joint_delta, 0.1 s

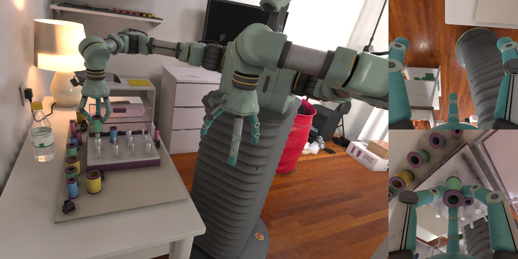R joints 93 66 -94 97 -124 107 9, 477 -421 157, 1 -1 -100, -98 21 -1, 28, tips 0 -23 146, 20 11 146, -19 11 145. L joints 106 28 -90 108 -112 113 -47, 443 93 268, 0 0 -100, 0 -100 0, 142, tips 0 82 147, 71 -41 147, -71 -41 147. Torso joints 330. Base. Camera 950 280 553, -77 -46 -45, -56 81 14

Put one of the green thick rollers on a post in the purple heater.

R466501504502498461520486t500512495i485491492m514492493 B500500500
